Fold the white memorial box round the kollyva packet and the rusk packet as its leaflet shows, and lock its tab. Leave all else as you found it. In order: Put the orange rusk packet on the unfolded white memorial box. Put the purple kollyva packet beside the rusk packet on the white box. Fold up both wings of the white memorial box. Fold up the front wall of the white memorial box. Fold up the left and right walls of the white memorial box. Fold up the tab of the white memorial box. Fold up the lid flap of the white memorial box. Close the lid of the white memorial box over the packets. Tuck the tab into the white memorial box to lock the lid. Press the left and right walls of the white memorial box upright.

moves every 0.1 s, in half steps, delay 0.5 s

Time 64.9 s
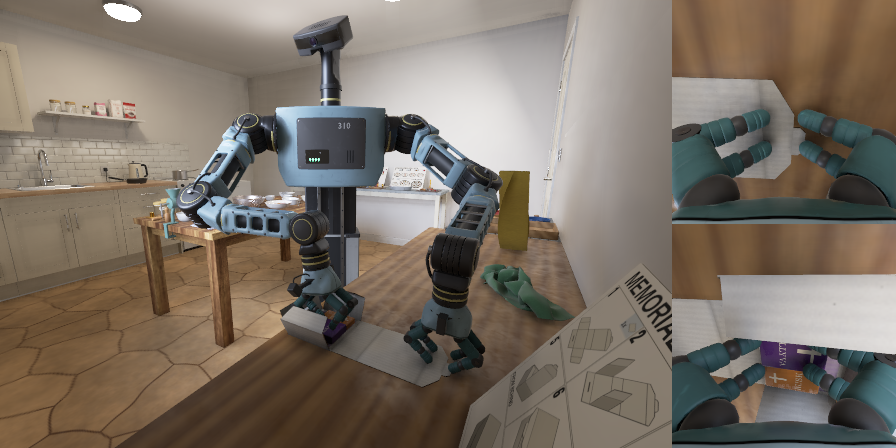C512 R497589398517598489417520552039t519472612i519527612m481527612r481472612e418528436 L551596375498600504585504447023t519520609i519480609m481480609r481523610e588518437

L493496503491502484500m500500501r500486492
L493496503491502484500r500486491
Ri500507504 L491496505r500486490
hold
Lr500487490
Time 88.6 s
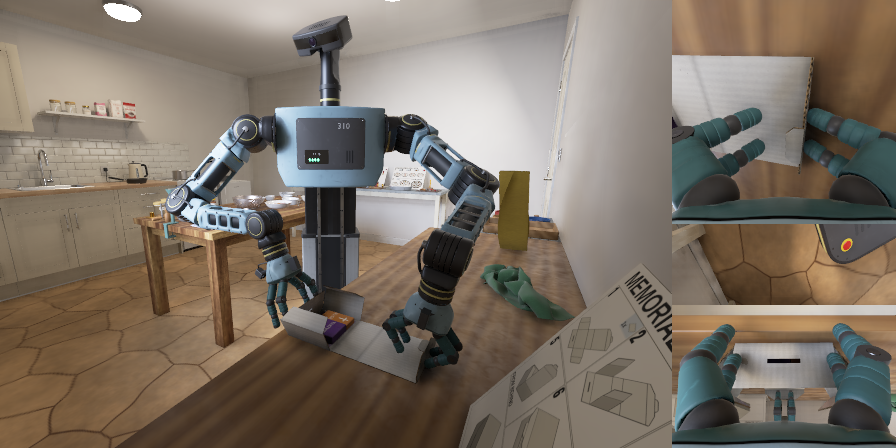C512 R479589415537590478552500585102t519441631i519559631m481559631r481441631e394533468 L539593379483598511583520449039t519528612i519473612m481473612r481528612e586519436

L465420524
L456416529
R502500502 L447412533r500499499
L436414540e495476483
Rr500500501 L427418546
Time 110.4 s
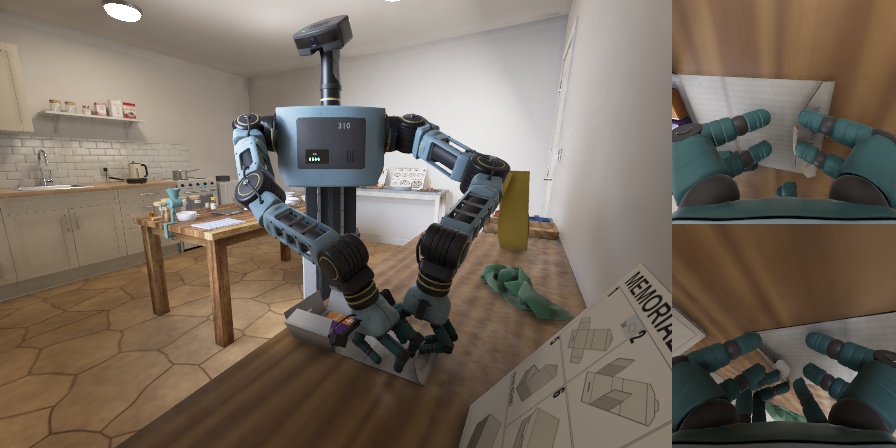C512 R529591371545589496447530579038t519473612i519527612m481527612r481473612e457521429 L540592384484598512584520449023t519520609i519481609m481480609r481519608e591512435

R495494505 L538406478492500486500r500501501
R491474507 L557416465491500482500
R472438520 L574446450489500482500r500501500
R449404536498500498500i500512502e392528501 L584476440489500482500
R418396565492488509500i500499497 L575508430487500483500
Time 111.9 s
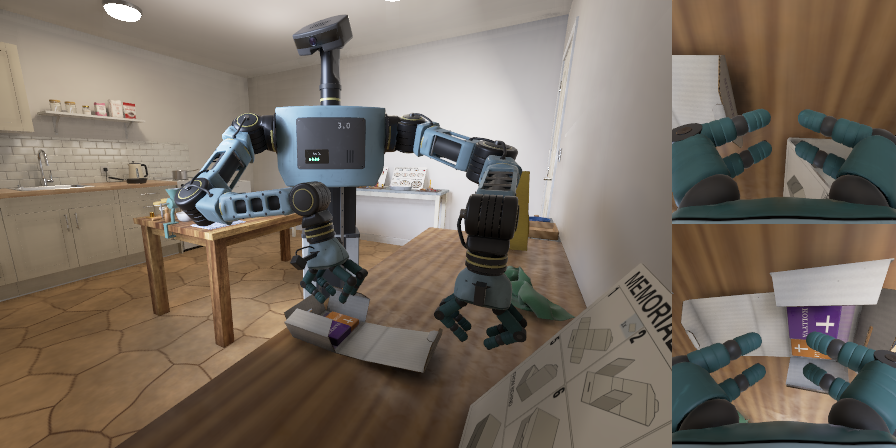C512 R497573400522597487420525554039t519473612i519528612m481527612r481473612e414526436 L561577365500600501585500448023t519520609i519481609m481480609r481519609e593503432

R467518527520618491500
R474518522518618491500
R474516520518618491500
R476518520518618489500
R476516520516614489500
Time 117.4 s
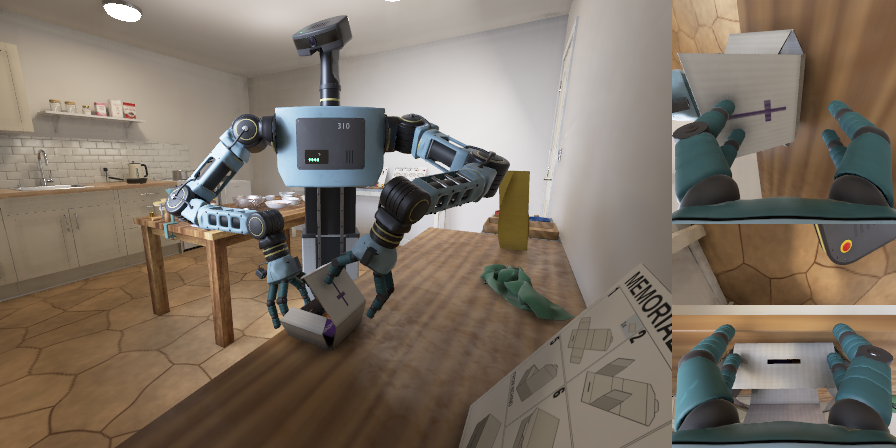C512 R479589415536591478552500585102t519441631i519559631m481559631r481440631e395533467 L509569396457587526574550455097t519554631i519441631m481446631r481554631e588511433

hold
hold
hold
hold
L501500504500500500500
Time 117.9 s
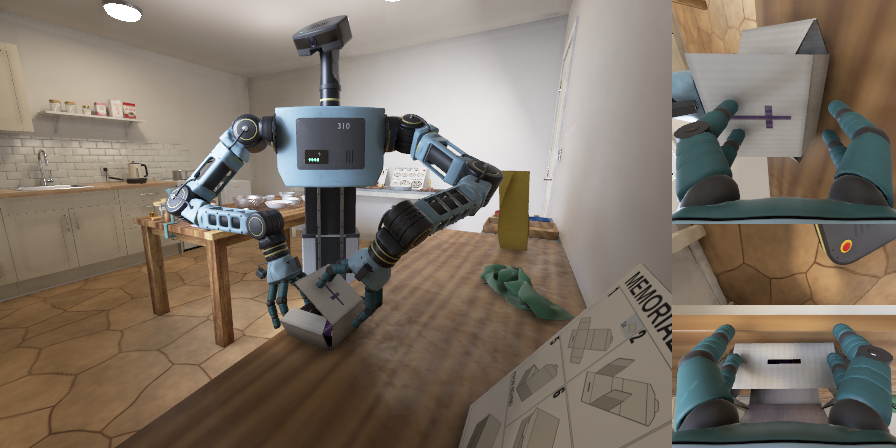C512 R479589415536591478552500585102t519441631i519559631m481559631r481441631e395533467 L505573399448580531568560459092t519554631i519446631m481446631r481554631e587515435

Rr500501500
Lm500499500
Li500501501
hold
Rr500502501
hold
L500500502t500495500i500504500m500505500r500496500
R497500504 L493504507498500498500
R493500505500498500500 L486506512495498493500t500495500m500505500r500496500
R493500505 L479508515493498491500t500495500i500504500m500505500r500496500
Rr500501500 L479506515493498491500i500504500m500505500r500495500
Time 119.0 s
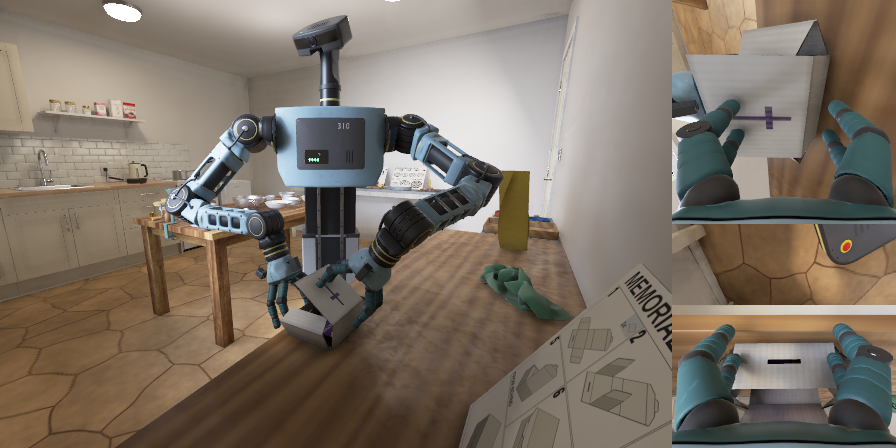C512 R479589415536591478552500585102t519441631i519559631m481559631r481441631e395533467 L505573399448580531568560459092t519554631i519446632m481445631r481554631e587515435

L479504515493500491500i500504500
Rm500501500 L481504513493500491500t500497500i500504500m500505500r500496500
L484504511494500489500t500499500i500502500m500501500r500499500
Rr500499500 L488504508492500486500
L491506507491500484500t500501500i500501500
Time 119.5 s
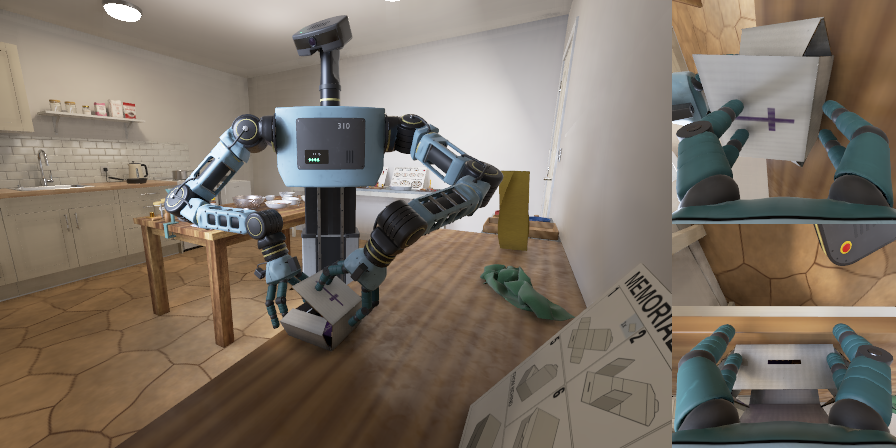C512 R478589415536591478552500586102t519441631i519559631m481559631r481442631e394532468 L503575400451582529571557458079t519547631i519451631m481452631r481548631e586515434

L493508507489500482500
Rm500499500 L495510505487500480500
L497510504486500477500
L497510504488500478500
R497498504 L500508502487500480500i500502500
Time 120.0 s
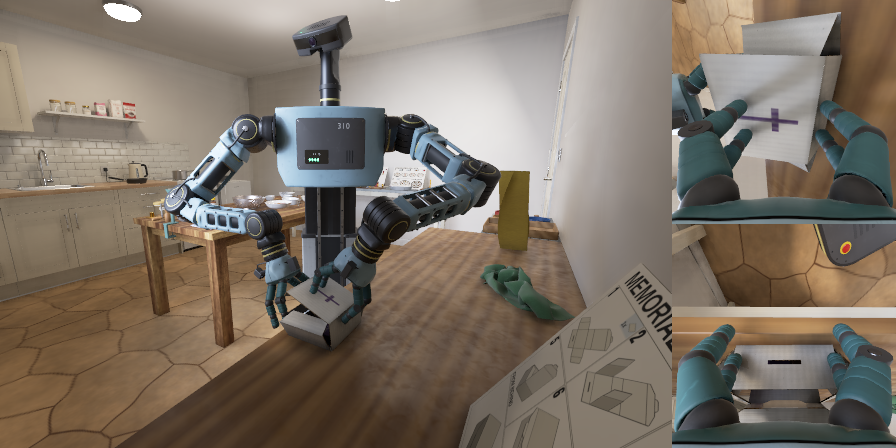C512 R478589415536591479552500586102t519441631i519559631m481560631r481441631e394532468 L500576402458587525575549455076t519545631i519454631m481454631r481546631e584515433

R488498508 L500506502491500484500
R477496516
R463492526
R454488531
R463490526
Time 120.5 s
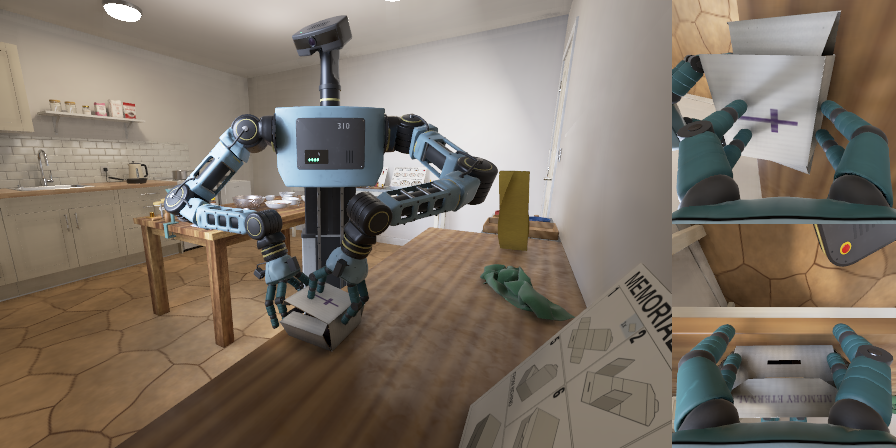C512 R478589415536591479551500586102t519441631i519559631m481559631r481441631e393532468 L500578402470594518581534452076t519546631i519454631m481454631r481546631e581513430

hold
hold
hold
hold
L502502502498500498500
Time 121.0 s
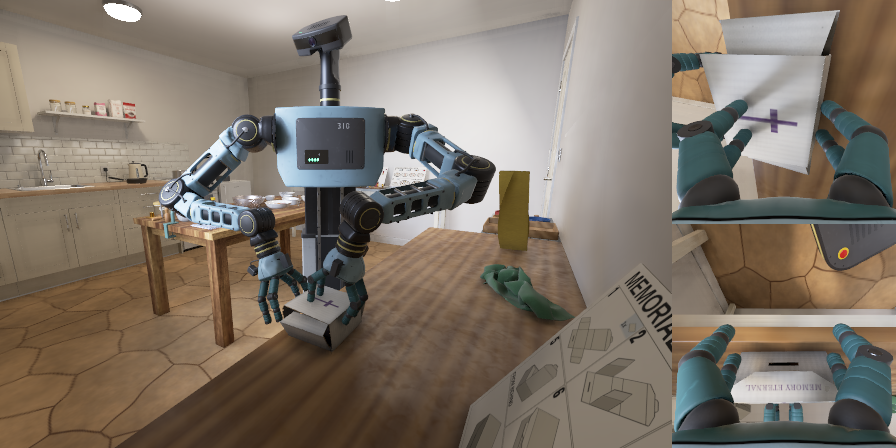C512 R471587419536591478551500586102t519441631i519559631m481559631r481441631e387527471 L500578402475596515582530451076t519546631i519454631m481454631r481546631e580512430

hold
L502504502497500495500
hold
L502502502497500495500
L502502502
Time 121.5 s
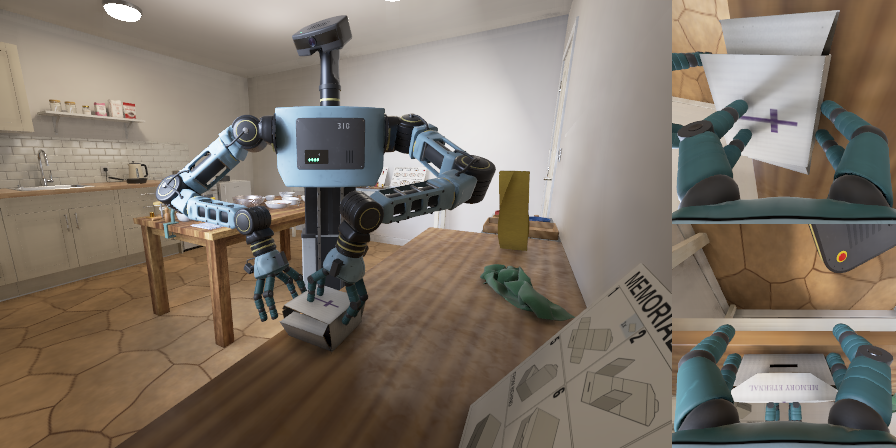C512 R470587420536591479551500586102t519441631i519559631m481559631r481441631e386526472 L500578402475596515582529451075t519546631i519454631m481454631r481546631e580512430

L502502502497500495500m500501501
hold
hold
Lm500502500
hold
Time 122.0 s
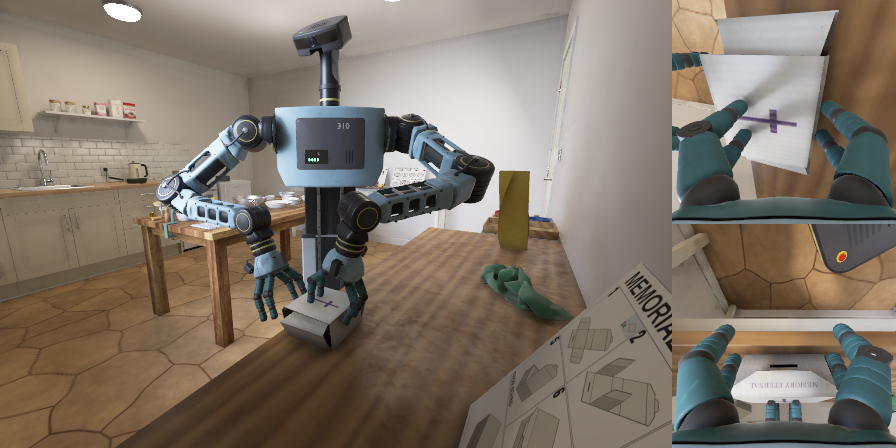C512 R470587420536591479551500586102t519441631i519559631m481559631r481441631e386526472 L500579402477596514583527451076t519546631i519454631m481454631r481546631e579512429

hold
R498494502t500512500i500488500m500488500r500512500
R495494503498500500500 Lm500502500
R500504500t500511500i500488500m500488500r500511500
R509516495t500511491i500489492m500489491r500511493
R518520491t500513486i500488487m500488487r500512488 Lm500503500
R520516489t500516483i500483483m500484483r500517483
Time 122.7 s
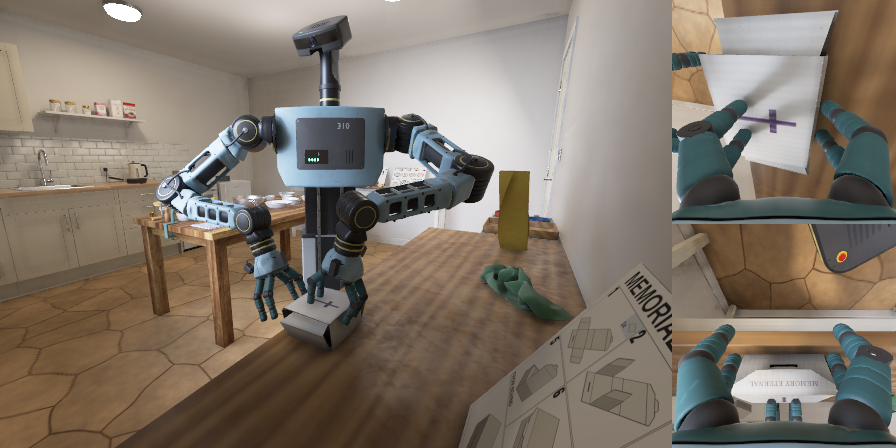C512 R470587420536591479551500586101t519441631i519559631m481558631r481441631e386526472 L500579402478597513583525450076t519546631i519454631m481454631r481546631e579512429

R524508488t500512487i500486486m500486486r500514485
R524502488t500509491i500490490m500490490r500511489
R524502490t500508496i500492494m500491494r500508493
R520502491t500510498i500492496m500492496r500508496
R516504493t500504499i500491498m500491498r500509498
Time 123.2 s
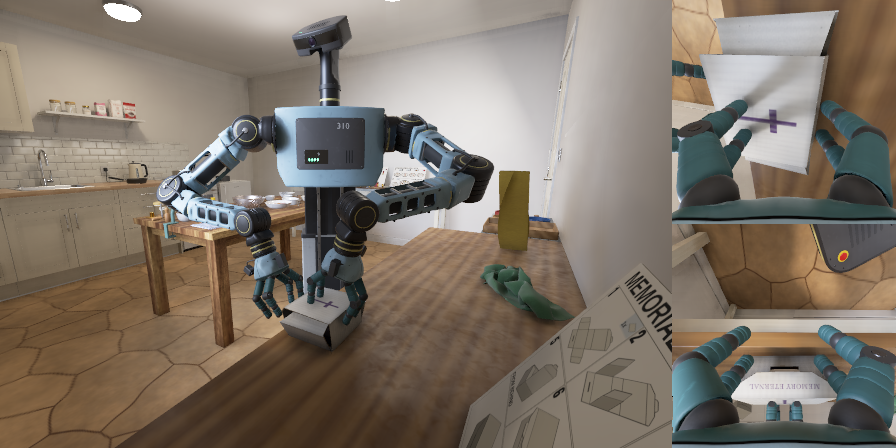C512 R471589419536591478551500586058t519464621i519538623m481538623r481461624e388528472 L500579402478597513583525450076t519546631i519454631m481454631r481546631e579512429

R513504494t500502499i500500499m500497499r500501499 L502502502
R509506497t500505498i500497497m500492497r500504497 L502504502498500498500
R506506499t500509496i500492494m500488494r500508494 Lm500501500
Rt500511493i500487491m500486490r500513491 L500502502497500495500
R504502501t500506496i500490494m500490494r500510494 L500502502
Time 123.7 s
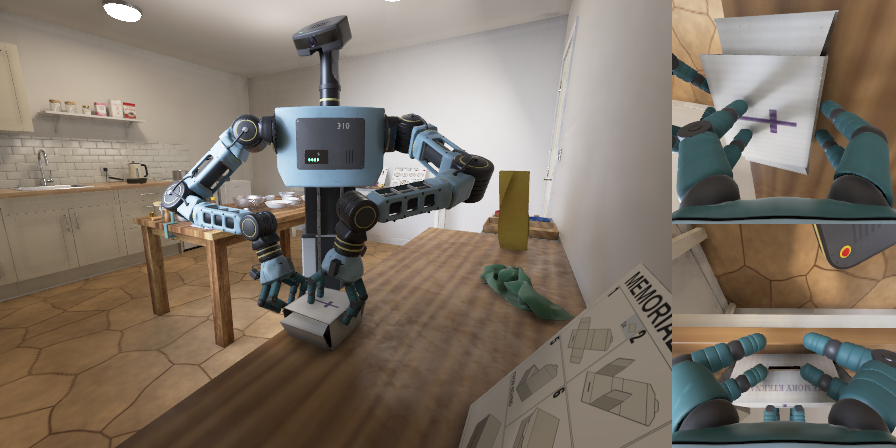C512 R475590417536591478551500586025t519480609i519522610m481522610r481477610e392531470 L500579402478597513583525450076t519546631i519454631m481455631r481546631e579512429

Rt500495504i500503505m500507505r500497505
Rt500493504
Lm500500501
Rr500496503
Rr500498501 Lm500499500
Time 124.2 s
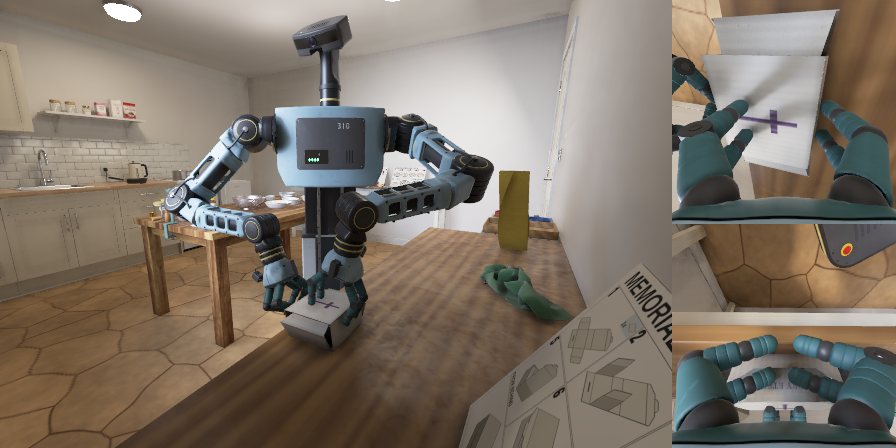C512 R477591416536591478551500586003t519490605i519510602m481506601r481490602e393532469 L500579402480597512583523450075t519546631i519455631m481455631r481546631e579512429

hold
Li500500501
hold
R504500499
R509500495
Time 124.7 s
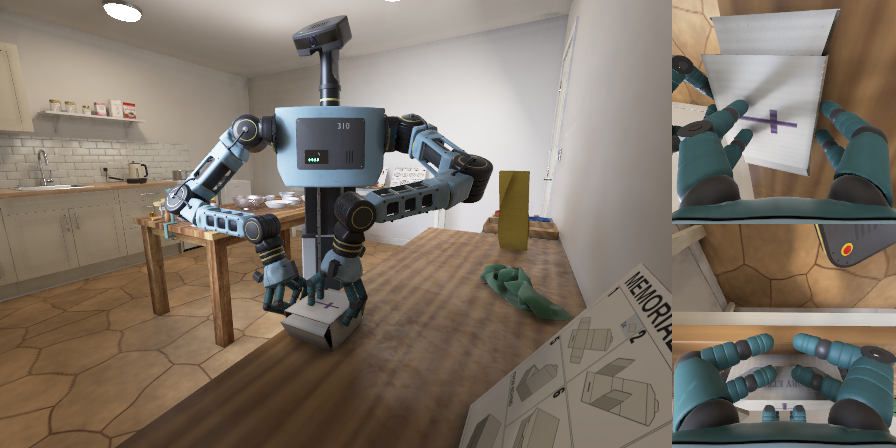C512 R477591416536591478551500586016t519483609i519516609m481516609r481484609e393532469 L500580402480597511584523450075t519546631i519455631m481455632r481546631e578512429

R511502494
R511502494r500499500 Li500500499
R511500496m500501500
R511498496
R511496496 Lm500499500
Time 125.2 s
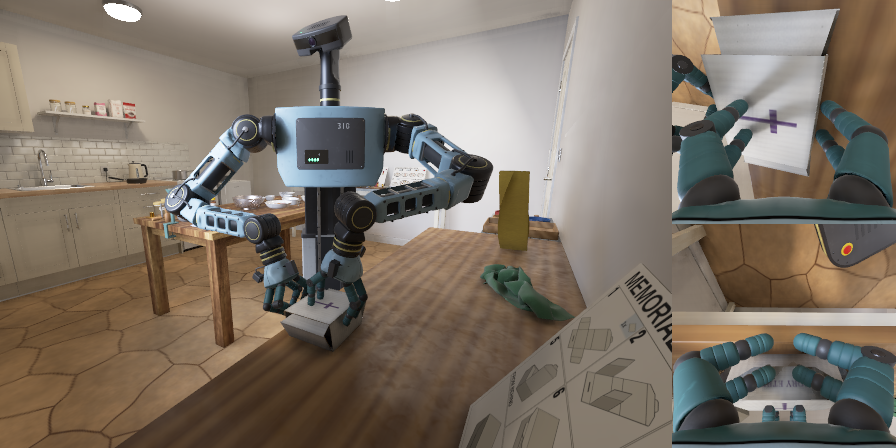C512 R477591416536591478551500586016t519483609i519516609m481516609r481483609e393533469 L500580402480597512584523450075t519546631i519454632m481454631r481546631e578512429

R511496498m500501501
Lt500499500
Rr500500501 Li500499500r500498500
L500500502
R502498500
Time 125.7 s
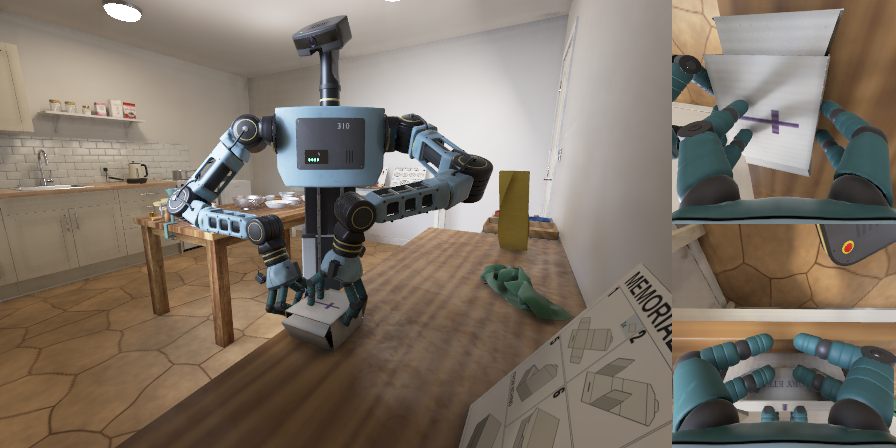C512 R479592414536591478551500586016t519483609i519516609m481516609r481483609e395534468 L500580402480597511584523450075t519546631i519455631m481455631r481547631e578512429

Lt500497500r500497500
hold
R498496502504498503500 L500498502r500497500
R466482510511492518500 L506484499502500502500t500497501r500497500
R435468513518480536500 L514466498501500504500r500496500
R420468484513452539500 L527454519500500500500r500498500
R425476442506424534500 L537452545495500493500t500501500r500501500
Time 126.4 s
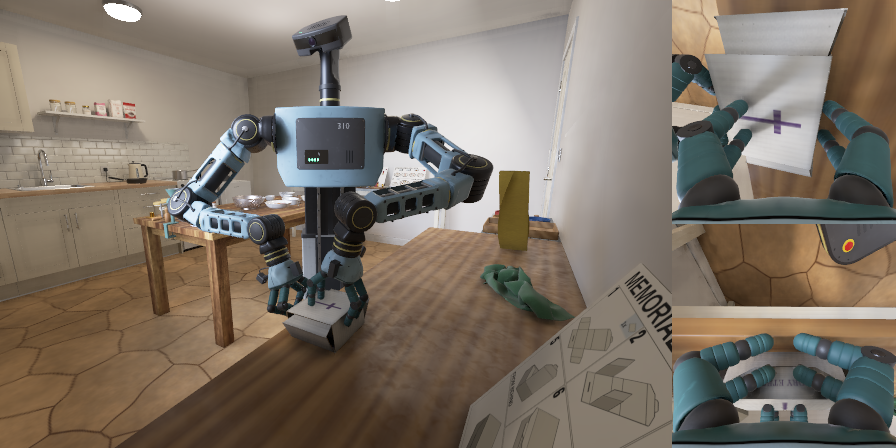C512 R480591414536591478551500586016t519483609i519516609m481517609r481483609e396534468 L500580402481597511584523450076t519547631i519455631m481454631r481547631e578512429

R435484407502402523500 L542460574492500486500m500501500
R444488389499392516500r500500499 L543474593489500480500
R452490382500390512500 L541490601490500478500
R464490382498390510500 L539506602488500478500
R495494389499390508500 L538520598489500480500e516502511
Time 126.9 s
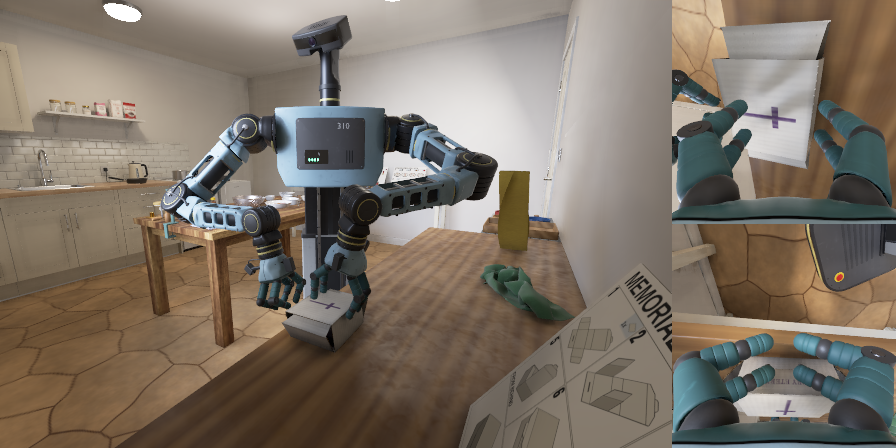C512 R469588413523597490533502594016t519483609i519516609m481517610r481483610e393530461 L503574404480597511584523450074t519544632i519454631m481454631r481544631e583509429

R534498398497392508500 L531532591489500482500
R576506414497400506500 L518546572486500489500
R606508429499410504500 L504558549484500497500
R610510460502430500500 L489554518479500506500
R599510493507450497500 L481542495475500514500
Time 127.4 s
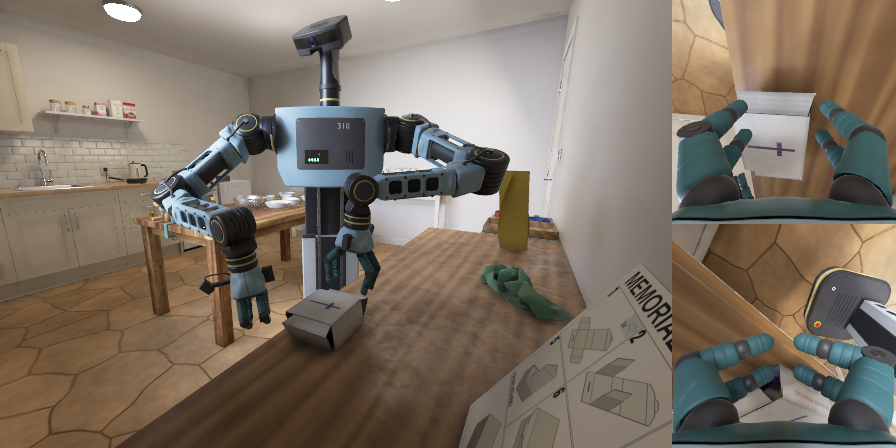C512 R460586391516599505462502592016t519483609i519516609m481517610r481483609e400524444 L511572422493600503586507449075t519545631i519454631m481454631r481545631e590508432

R575510523509470493500 L477526480475500516500
R554508542512484490500 L478514474477500514500
R537506545514494490500 L482508477480500513500
R524504539512498492500 L485504479484500509500
R516502525m500499499 L490500486489500506500
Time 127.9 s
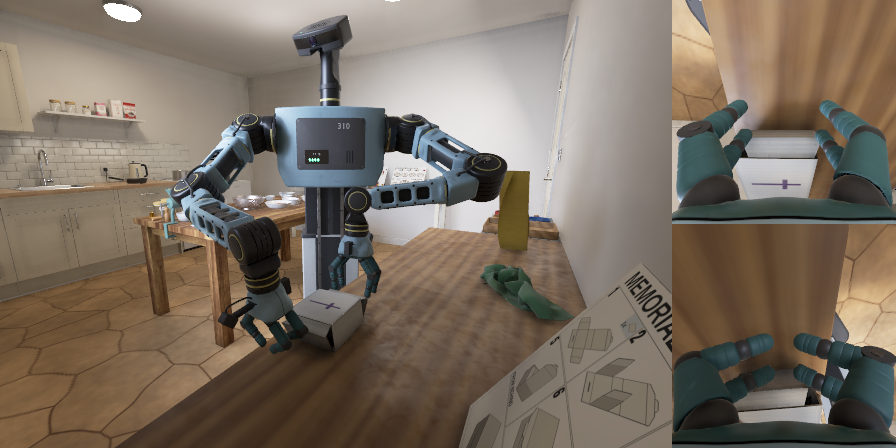C512 R477588378510598515418500557016t519483609i519516609m481517610r481483609e423522429 L512582429495599491586500449075t519545631i519454631m481454631r481545631e590513435

R509502516505500497500
Rr500500501
R503500507 L498500498m500499500
hold
hold
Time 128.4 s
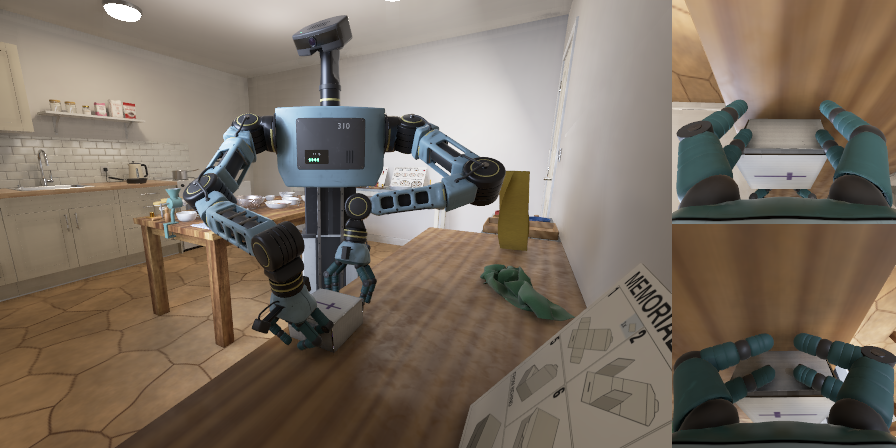C512 R485589385513596523414500551016t519483609i519516609m481517609r481483608e427523429 L509584425487597479586500449075t519545631i519454631m481455631r481546631e590514436

R490490486493502505500t500494500i500506500m500506500r500494501 L517488517512500492500t500506500i500494500m500493500r500506501
R475476469488500508500t500484507i500517507m500519508r500481508 L540476529525500486500t500509500i500491501m500488500r500511501
R456448460484500509500t500476518i500528521m500537522r500463522 L573456521532500481500i500492500m500488500r500512500e540452503
R445422464484500509500t500471520i500529520m500531520 L600440497532500481500i500496500m500495500r500505500
R439402475484500507500m500519512r500481512 L616428476529500483500m500500499r500500499
R440396483486500508500i500513504m500508503r500492503e443470498 L617428468527500484500m500502500
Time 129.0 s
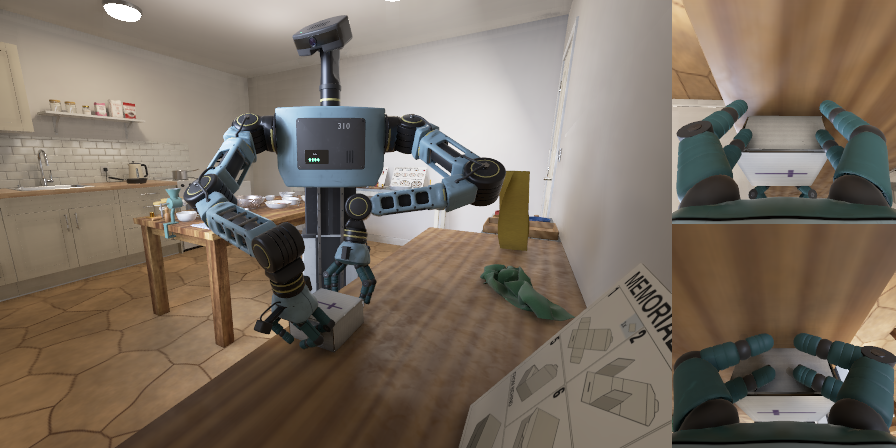C512 R485589385514596524414500551017t519483609i519516609m481517609r481483609e427523429 L509584425487597478586500449075t519545631i519454631m481454631r481546631e590514436

R455420492t500495501m500503501r500497501 L588444475520500489500
hold
R488480500 L521486496
hold
hold
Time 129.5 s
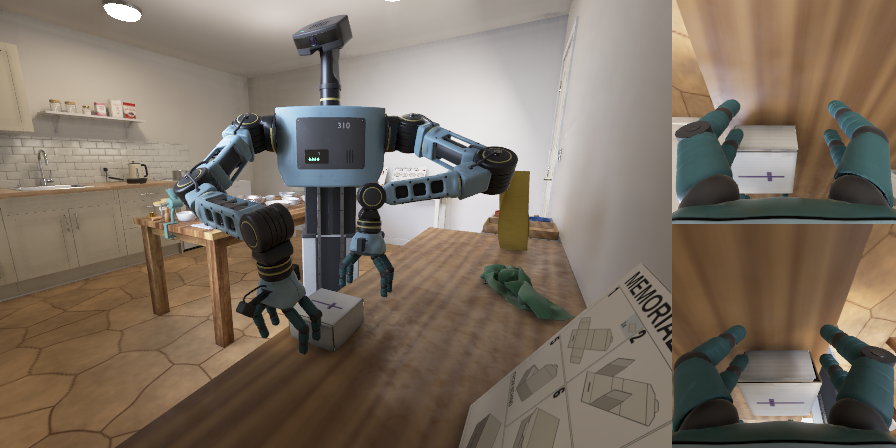C512 R476577378509599515414500551084t519449631i519549630m481552630r481448630e419517427 L525575425498600496586500449092t519554631i519446631m481445631r481555631e602503439

hold
hold
hold
hold
hold
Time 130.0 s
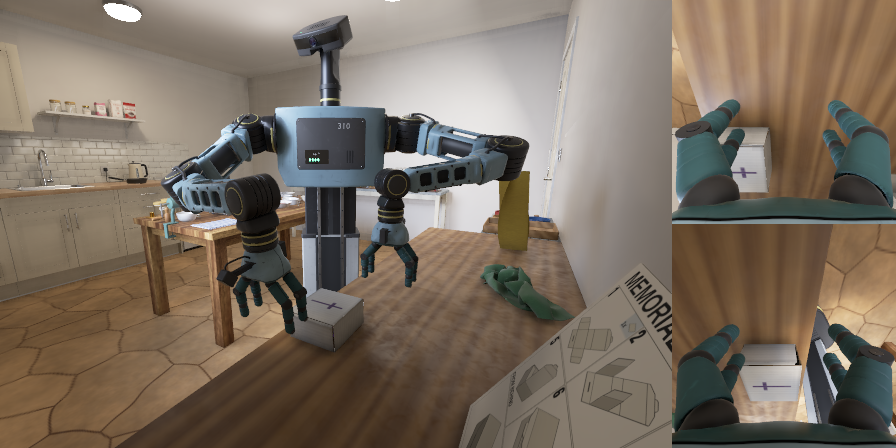C512 R472570377507599512414500551092t519446631i519554631m481554631r481445631e416516428 L534569422501600503586500449092t519554631i519446631m481445631r481555631e605500442

hold
hold
hold
hold
hold
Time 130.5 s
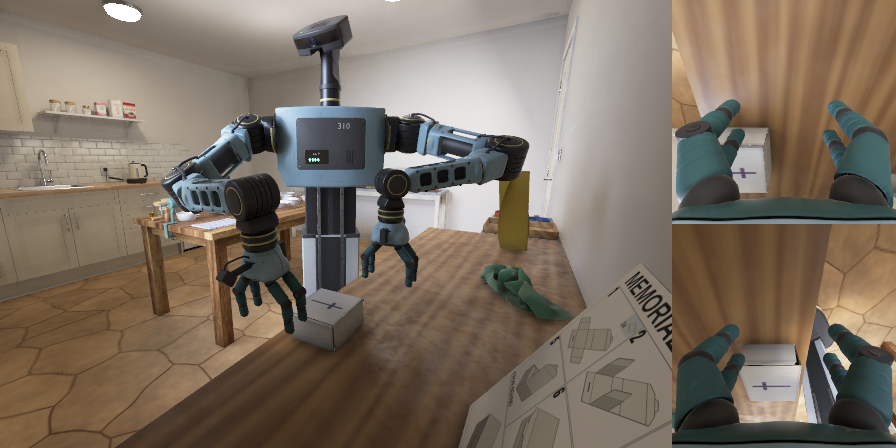C512 R472570378507599512414500551092t519446631i519554631m481554631r481445631e416516427 L534569423501600503586500449092t519554631i519446631m481445631r481555631e605500442

hold
hold
hold
hold
hold
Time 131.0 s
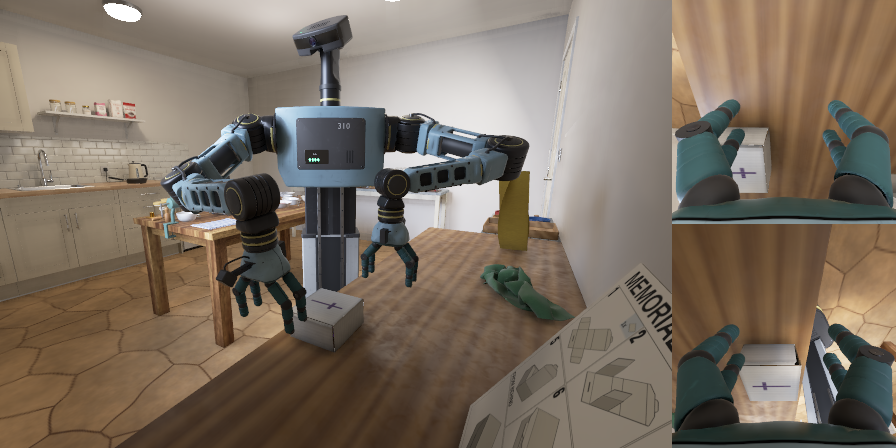C512 R472570378507599512414500551092t519446631i519554631m481554631r481445631e416516427 L534569423501600503586500449092t519554631i519446631m481445631r481555631e605500442

done
